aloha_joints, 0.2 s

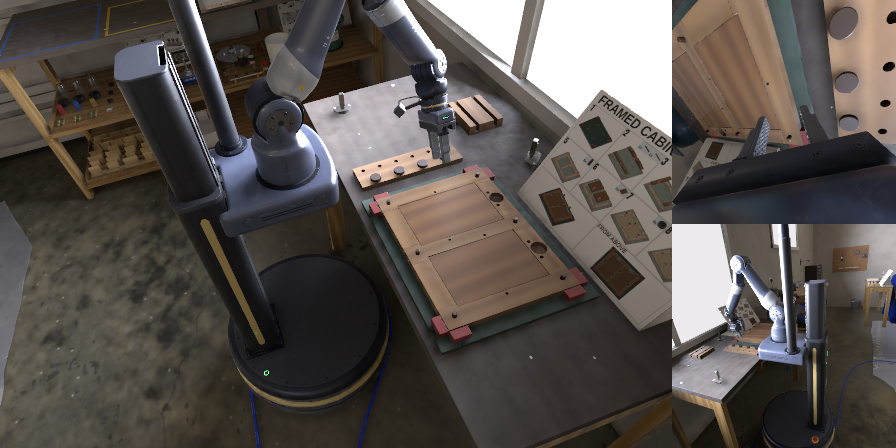R joints -2 42 104 -40 42 34, 442 -83 96, 0 -43 -90, 1 90 -43, 46. Torso joints 548. Base. Camera -22 -867 846, 14 66 -74, 94 -31 -10
[-0.034, 0.731, 1.822, -0.697, 0.735, 0.602, 0.42, 0.548, 0.000, 0.000, 0.000]

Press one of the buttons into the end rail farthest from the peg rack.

[-0.004, 0.736, 1.779, -0.503, 0.688, 0.414, 0.42, 0.548, 0.000, 0.000, 0.000]
